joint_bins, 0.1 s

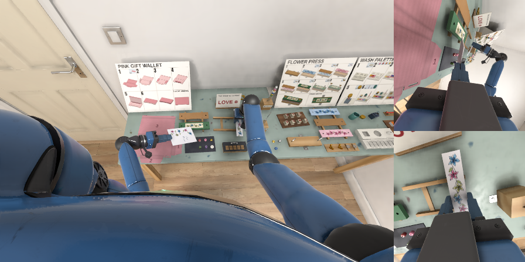R joints -9 32 57 1 -79 -3, 650 -120 50, 17 4 -99, 20 -98 0, 37. L joints 41 -8 95 67 -95 -5, 425 243 98, 53 -76 -38, 21 -31 93, 1. Torso joints 736. Base. Head 13 61. Camera 95 15 844, 47 11 -87, 22 -97 0

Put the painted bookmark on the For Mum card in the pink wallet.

128 128 128 128 127 128 95 128 128 128 128 128 128 0 128 128 128 128 128 128
